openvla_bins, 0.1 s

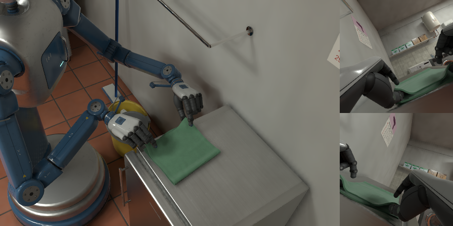R -82 133 1587, 65 70 30, 48 -7 -88, 14, tips 22 42 177, 22 91 179, 9 63 104, -14 58 89, -31 56 80. L 83 42 1678, 18 98 -2, -41 9 91, 13, tips 21 -42 177, 22 -88 179, 9 -63 101, -14 -57 92, -31 -56 83. Camera 2176, 4 -66 -75

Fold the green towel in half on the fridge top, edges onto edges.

128 127 127 128 128 128 27 128 128 128 128 128 128 128 128 128 128 128 128 128 128 128 128 127 127 128 128 128 26 128 128 128 128 129 128 128 128 128 128 128 128 128 128 128
